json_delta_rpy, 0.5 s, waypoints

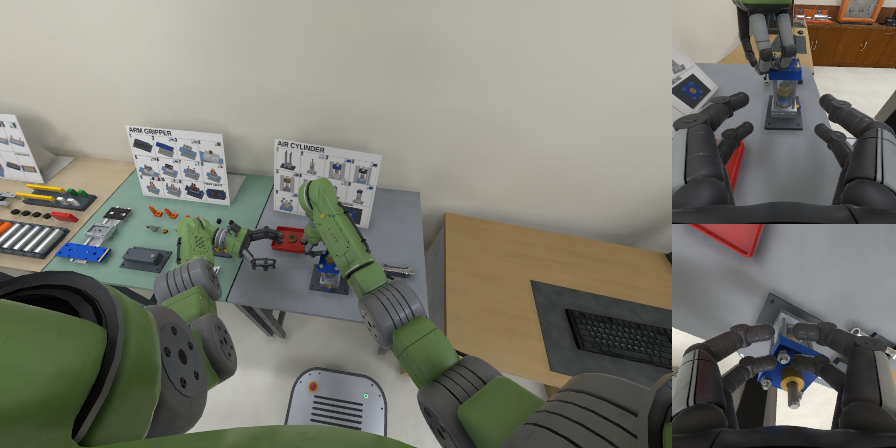R 498 114 149, 0 0 -100, 49 -87 0, 15, tips 18 -16 130, 18 15 130, -18 16 131, -18 -16 131. L 461 259 160, 0 -97 -26, -100 0 0, 72, tips 18 44 147, 18 -44 147, -18 -43 147, -18 44 146. Base. Camera 106 13 843, 58 8 -81, 14 -99 0

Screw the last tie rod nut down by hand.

{"right": {"position": {"x": -7.7, "y": 7.8, "z": 0.7}, "rotation": {"roll": 0.1, "pitch": 0.1, "yaw": 34.9}, "thumb": {"thumb_x": 0.0, "thumb_y": -0.3, "thumb_z": 0.3}, "index": {"index_x": 0.0, "index_y": 0.1, "index_z": 0.3}, "middle": {"middle_x": 0.0, "middle_y": -0.1, "middle_z": 0.1}, "ring": {"ring_x": 0.0, "ring_y": 0.4, "ring_z": -0.4}}, "left": {"thumb": {"thumb_x": 0.0, "thumb_y": -0.1, "thumb_z": 0.0}, "index": {"index_x": 0.0, "index_y": -0.1, "index_z": 0.0}, "middle": {"middle_x": 0.0, "middle_y": -0.3, "middle_z": 0.0}, "ring": {"ring_x": 0.0, "ring_y": -0.4, "ring_z": 0.8}}, "base": {"forward": 0.0, "left": 0.1, "turn_left": 0.0}}
